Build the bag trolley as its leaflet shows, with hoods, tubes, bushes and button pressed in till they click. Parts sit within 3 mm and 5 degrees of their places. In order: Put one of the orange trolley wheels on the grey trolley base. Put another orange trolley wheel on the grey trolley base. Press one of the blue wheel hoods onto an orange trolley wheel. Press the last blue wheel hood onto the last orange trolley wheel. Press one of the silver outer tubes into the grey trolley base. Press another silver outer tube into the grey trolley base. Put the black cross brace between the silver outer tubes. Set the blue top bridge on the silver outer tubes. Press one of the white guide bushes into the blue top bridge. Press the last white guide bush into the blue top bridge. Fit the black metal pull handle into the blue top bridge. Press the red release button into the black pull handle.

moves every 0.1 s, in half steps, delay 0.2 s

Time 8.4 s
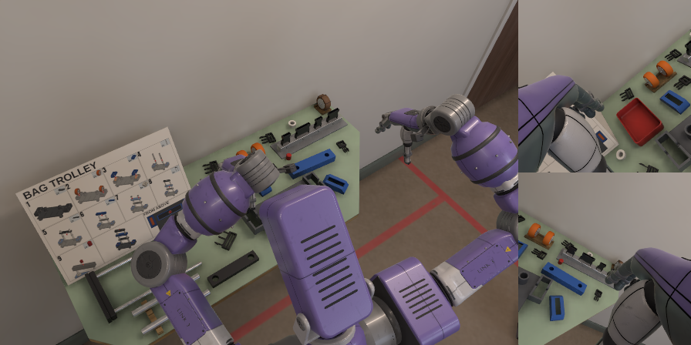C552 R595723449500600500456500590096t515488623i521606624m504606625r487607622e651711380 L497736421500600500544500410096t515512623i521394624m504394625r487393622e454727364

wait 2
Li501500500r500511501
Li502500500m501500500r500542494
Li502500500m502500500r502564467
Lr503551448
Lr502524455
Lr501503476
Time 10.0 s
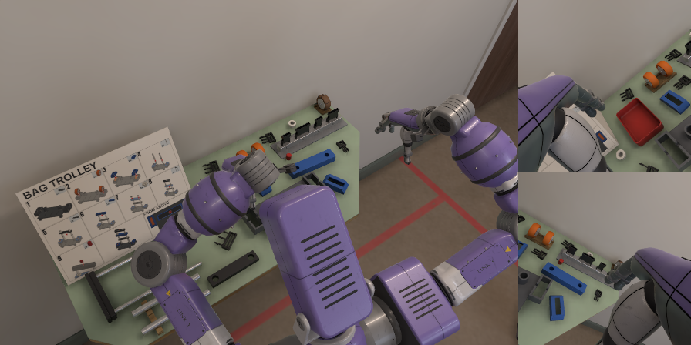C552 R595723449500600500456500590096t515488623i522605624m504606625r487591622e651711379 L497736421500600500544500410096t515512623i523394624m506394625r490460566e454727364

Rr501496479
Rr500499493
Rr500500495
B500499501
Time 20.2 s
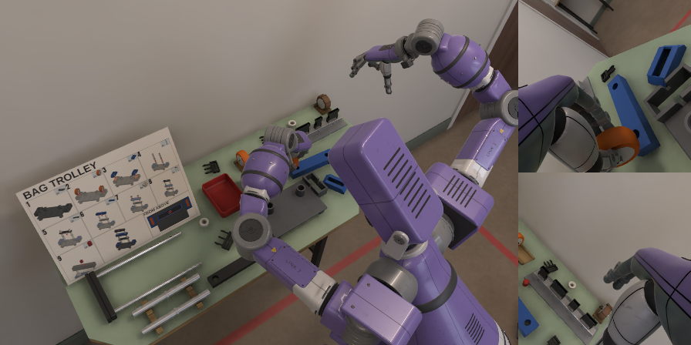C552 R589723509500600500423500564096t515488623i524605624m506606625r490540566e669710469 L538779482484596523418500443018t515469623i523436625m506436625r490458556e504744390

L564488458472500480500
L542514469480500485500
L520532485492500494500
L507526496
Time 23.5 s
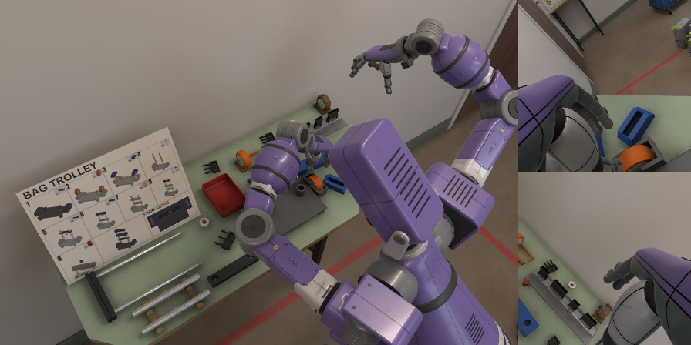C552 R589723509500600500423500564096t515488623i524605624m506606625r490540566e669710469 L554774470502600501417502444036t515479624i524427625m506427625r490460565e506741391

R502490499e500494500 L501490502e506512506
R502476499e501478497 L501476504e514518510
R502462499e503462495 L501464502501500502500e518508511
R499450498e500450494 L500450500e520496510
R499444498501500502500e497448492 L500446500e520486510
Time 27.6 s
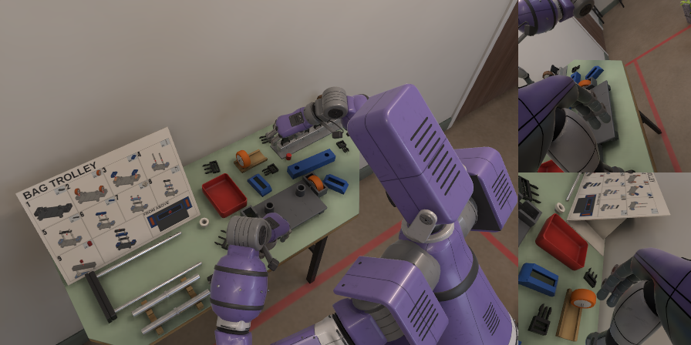C552 R525766488482591537406495468041t515519624i524575625m507574625r490540566e621755480 L517761394492599506433499426056t515489624i524418625m506417625r490460566e499746310

R429562502511474501500
R453562516509480501500
R473550520507486502500
R490530514504492501500
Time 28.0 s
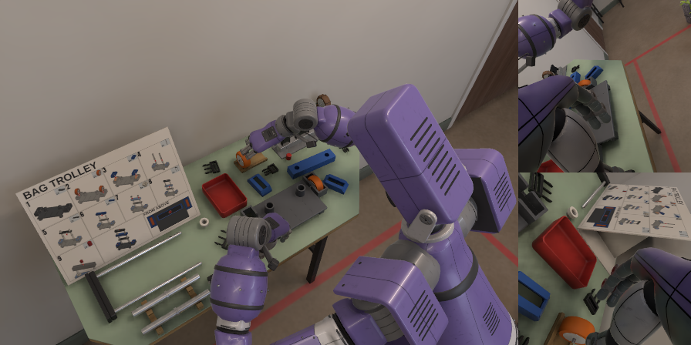C552 R506777485475588540414499449041t515519624i524575625m507574625r490540566e606757475 L517761394492599506433499426056t515489624i524418625m506417625r490460566e499746310

hold
hold
hold
R493518511
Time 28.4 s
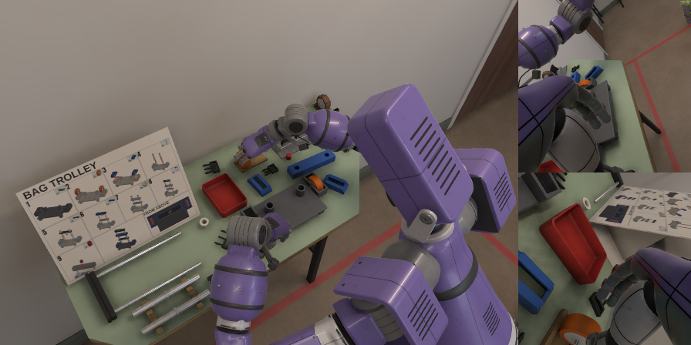C552 R502784488472587541418500443041t515519624i524575625m507574625r490540566e604758474 L517761394492599506433499426056t515489624i524418625m506417625r490460566e499746310

R487534519
R486540521
R490534520
R495520510
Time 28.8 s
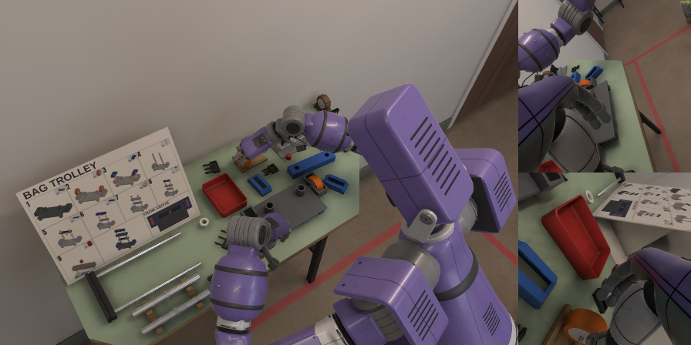C552 R500789490472587541418500443041t515519624i524575625m507574625r490540566e603759473 L517761394492599506433499426056t515489624i524418625m506417625r490460566e499746310

R499506503
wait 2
Rt500507500i500495500m500494500
Rt500512500i500489500m500489500
Rt500513500i500488500m500488500
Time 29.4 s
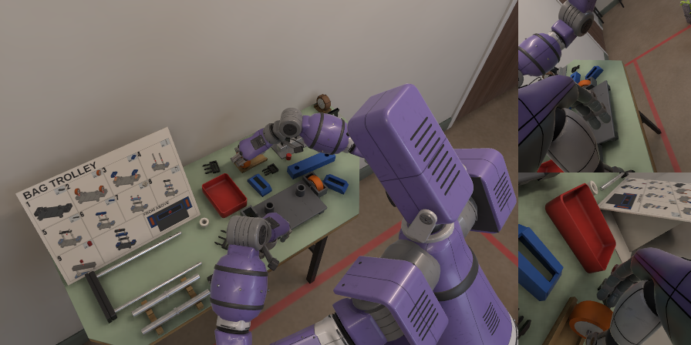C552 R499792492472587541418500443041t515519624i524575625m507574625r490540566e601760472 L517761394492599506433499426056t515489624i524418625m506417625r490460566e499746310

Rt500511500i500488500m500489500
Rt501505498i500499499m499498498
Rt502517494i499495498m499493496r500500497
Rt503529488i498490496m499489494
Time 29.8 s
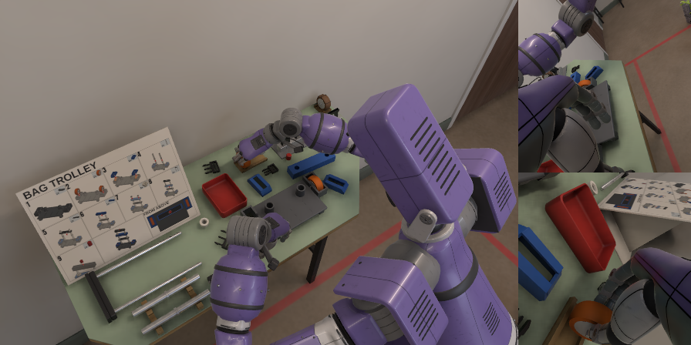C552 R499792492472587541418500443021t515528625i524565626m507564626r490540566e602760472 L517761394492599506433499426056t515489624i524418625m506417625r490460566e499746310

Rt503529488i498487495m499487494r500500497
Rt503529488i498484494m499484493r500500497
Rt503528489
R500500500i498484495r500500497
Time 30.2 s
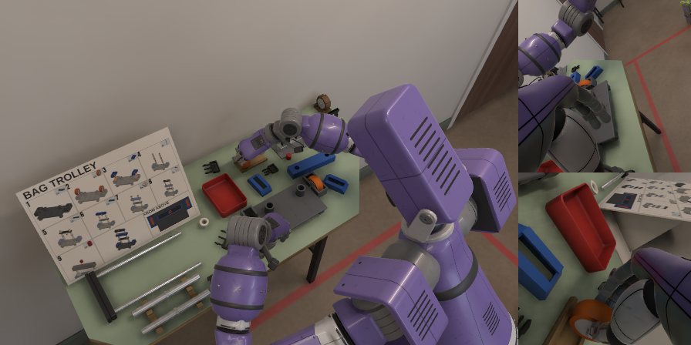C552 R499792493472587541418500443018t515531624i524565625m506564625r490540563e602760472 L517761394492599506433499426056t515489624i524418625m506417625r490460566e499746310

Rr500501497
hold
R501488496t502529488r500501497
R501466491497502497500
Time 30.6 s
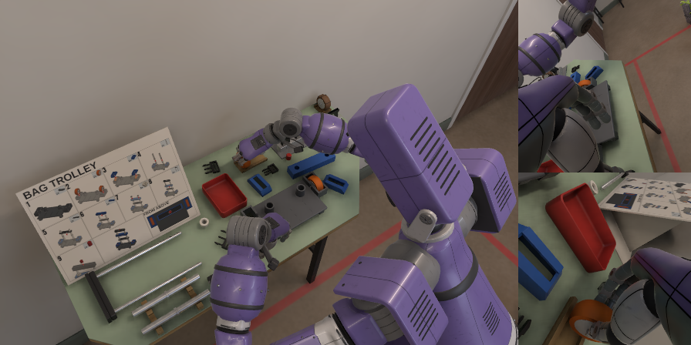C552 R499792493472587541418500443018t515531624i524564625m506564625r490540560e602760472 L517761394492599506433499426056t515489624i524418625m506417625r490460566e499746310

R505454469492502494500
R508458436484500490500r500501499
R512468414479500486500
R511470406478500484500
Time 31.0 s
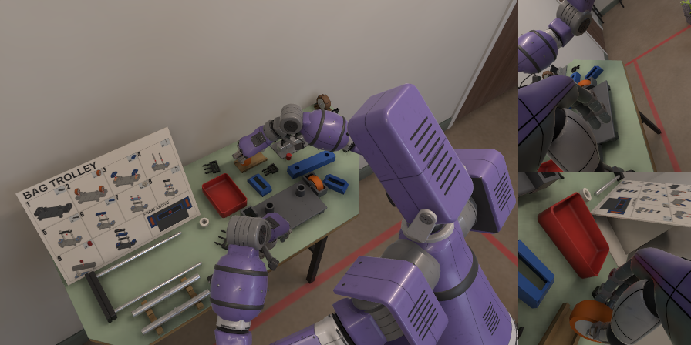C552 R500786489474588539417500444018t515531624i524564625m506564625r490541557e601758473 L517761394492599506433499426056t515489624i524418625m506417625r490460566e499746310

R508474403478500484500
R505478401476498485500
R507480401476498485500
R510478398478500484500
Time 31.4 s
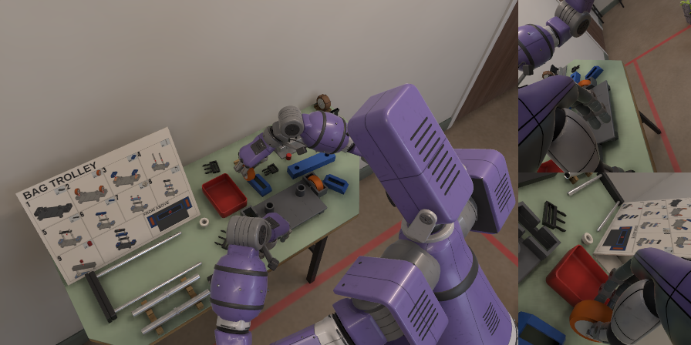C552 R502780469483596525417500444018t515531624i524564625m506564625r490542556e598757471 L517761394492599506433499426056t515489624i524418625m506417625r490460566e499746310

R512480401478500484500
R510482408479500486500
R507500430484500489500
R501526466492500494500
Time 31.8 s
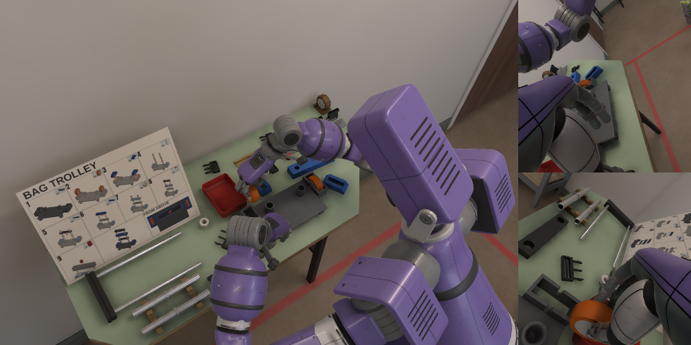C552 R504776447494600508417500444018t515531624i524564625m506564625r490542556e592758467 L517761394492599506433499426056t515489624i524418625m506417625r490460566e499746310

R501532489
R501518497497500499500
hold
hold
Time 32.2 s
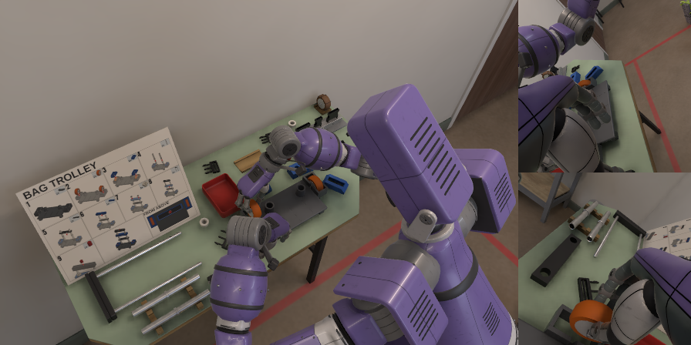C552 R505779437500600500417500444018t515531624i524564625m506564625r490542556e590761464 L517761394492599506433499426056t515489624i524418625m506417625r490460566e499746310

R500502500499498503500
R501506502497498505500
R501518502
R501528502
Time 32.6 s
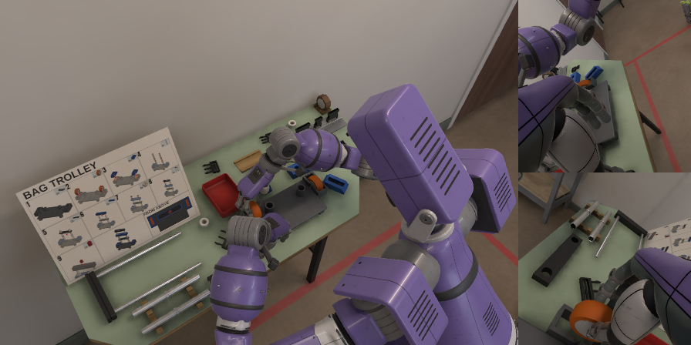C552 R505780437499600499418499443018t515531624i524564625m506564625r490542556e590762464 L517761394492599506433499426056t515489624i524418625m506417625r490460566e499746310

R500532500
R500532500
R500532500
R500526500
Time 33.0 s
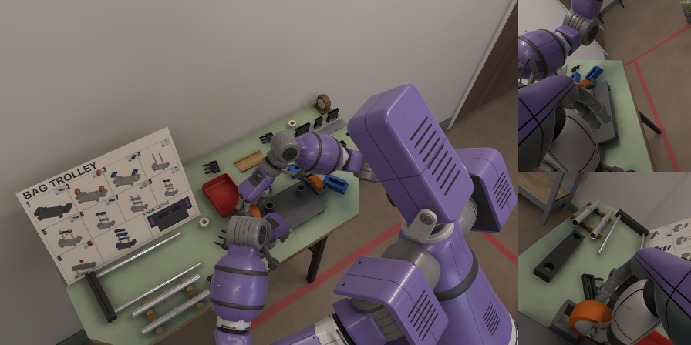C552 R505784437498600498418497443018t515531624i524564625m506564625r490542556e592764463 L517761394492599506433499426056t515489624i524418625m506417625r490460566e499746310

R500520500
R500514500
R500506500
hold
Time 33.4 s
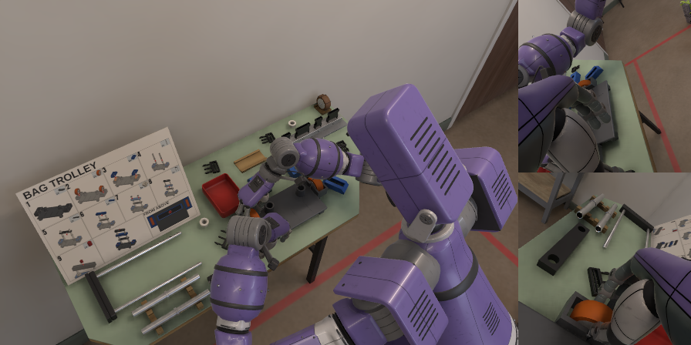C552 R505791437498600498418497443018t515531624i524564625m506564625r490542556e594767462 L517761394492599506433499426056t515489624i524418625m506417625r490460566e499746310

hold
Rt501515495i498492497m500492497
R500500500t501500500i500499500m500499500
R501498502t500499500i500501500m500501500
R501492502t500499500i500502500m500502500
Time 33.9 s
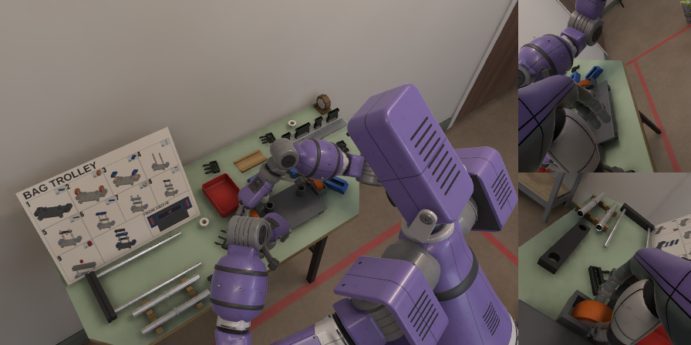C552 R505792437498600499418497443018t514531624i524564625m506564625r490542556e594767462 L517761394492599506433499426056t515489624i524418625m506417625r490460566e499746310

R503474501503500501500t500499500i500502500m500502500
R504458507506498504500t500498500i500503500m500502500
R514456537513496508500t500491500i500507500m500507500r500499504
R524464568520496515500t500492500i500506500m500506500r500498506
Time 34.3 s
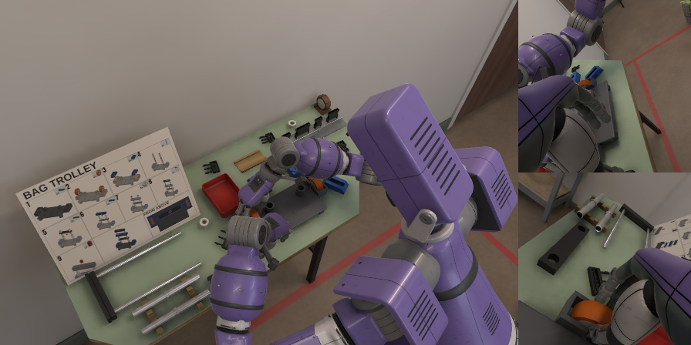C552 R506790437498600499418498443023t515528624i524566625m506566625r490542556e594766463 L517761394492599506433499426056t515489624i524418625m506417625r490460566e499746310

R530488585525496517500t500495500r500498506
R529512589525496517500r500499505
R527528588524496515500r500500504
R523536581524496515500
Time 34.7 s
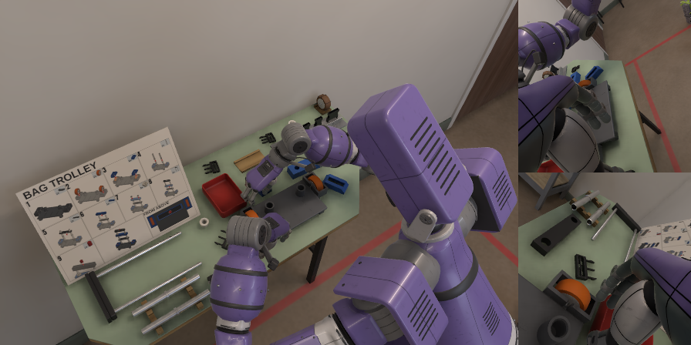C552 R510782450488598513420498441037t514521624i524573625m506573625r490540562e601763469 L517761394492599506433499426056t515489624i524418625m506417625r490460566e499746310

R511536559521496512500
R502534539516496510500r500500501
R497522518508498506500
hold
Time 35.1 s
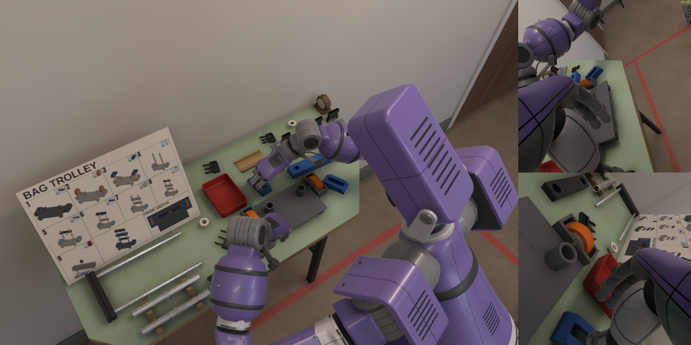C552 R514788466478594527421499438037t514521624i524573625m506573625r490540565e613764472 L517761394492599506433499426056t515489624i524418625m506417625r490460566e499746310

hold
hold
hold
R496522506t501497500i500503500m500503500
R490542514t501492500i500508500m500509500
